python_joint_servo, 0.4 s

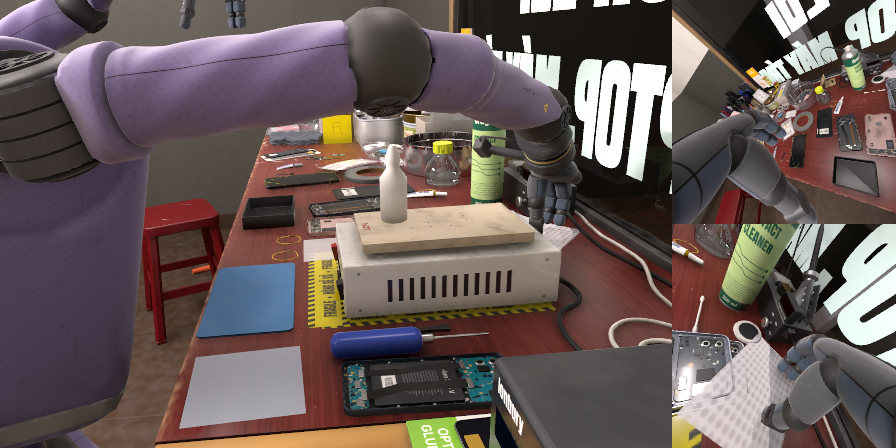R joints -59 127 49 58 117 -34 -5, 706 -515 27, 0 0 -100, 100 0 0, 46, tips 16 9 106, 26 71 106, 7 71 106. L joints 128 3 -63 91 74 -116 81, 500 -28 344, 0 0 -100, -100 0 0, 83, tips 17 11 104, 26 -92 107, 7 -92 107. Torso joints 158. Camera -69 -799 315, 69 64 -34, 66 -75 -6
right.servo_j([-1.030, 2.217, 0.849, 1.007, 2.047, -0.591, -0.085])
right.gripper.move(0.046)
right.move_thumb(0.016, 0.009, 0.106)
right.move_index(0.026, 0.071, 0.106)
right.move_middle(0.007, 0.071, 0.106)
left.servo_j([2.238, 0.056, -1.097, 1.589, 1.292, -2.017, 1.408])
left.gripper.move(0.083)
left.move_thumb(0.017, 0.011, 0.104)
left.move_index(0.026, -0.092, 0.107)
left.move_middle(0.007, -0.092, 0.107)
torso.move(0.158)

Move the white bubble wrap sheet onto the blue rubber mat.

right.servo_j([-1.041, 2.219, 0.853, 1.001, 2.050, -0.588, -0.090])
right.gripper.move(0.047)
right.move_middle(0.007, 0.071, 0.107)
left.servo_j([2.238, 0.056, -1.098, 1.588, 1.291, -2.016, 1.407])
